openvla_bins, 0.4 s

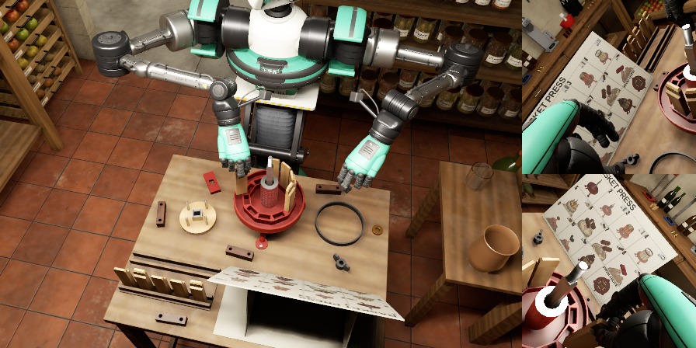R -51 -13 1135, 0 60 80, 25 78 -58, 3, tips 15 36 124, 24 54 126, 6 55 126, -10 43 56, -22 42 51. L 227 16 1068, 0 60 80, 69 -58 43, 25, tips 15 -27 125, 24 -67 126, 6 -67 126, -10 -40 66, -22 -39 60. Base. Camera 1146, 0 -59 -81

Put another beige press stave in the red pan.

160 101 156 128 112 107 1 128 128 128 128 128 128 128 128 128 128 128 128 128 128 128 128 128 128 128 128 128 68 128 128 128 128 128 128 128 128 128 128 128 128 128 128 128 128 128 128
